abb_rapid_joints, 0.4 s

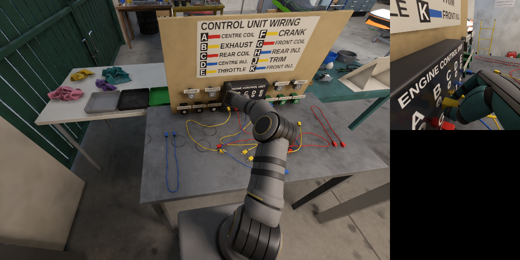R joints 32 58 37 69 79 -47 -25, 701 -205 137, 71 -1 -70, -2 -100 0, 3, tips 11 29 104, 13 51 106, 6 37 53. Torso joints 586. Base. Head -8 49. Camera 17 147 706, 65 -9 -75, -14 -99 0
MoveAbsJ [32.3,58.0,36.5,69.0,78.9,-46.7,-25.2], vmax, fine, tool0;
g_MoveTo 3.0;
Set_thumb [10.9,28.7,104.3];
Set_index [12.9,51.0,105.9];
Set_middle [5.8,37.5,52.9];
Set_torso [586.4];
Set_base [0.0,0.0,0.0];
Set_head [-8.1,49.0];

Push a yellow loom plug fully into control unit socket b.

MoveAbsJ [31.5,58.9,36.7,67.0,79.5,-46.9,-26.4], vmax, fine, tool0;
g_MoveTo 0.0;
Set_thumb [15.1,52.9,94.1];
Set_index [17.8,25.7,94.5];
Set_base [0.0,0.2,0.0];
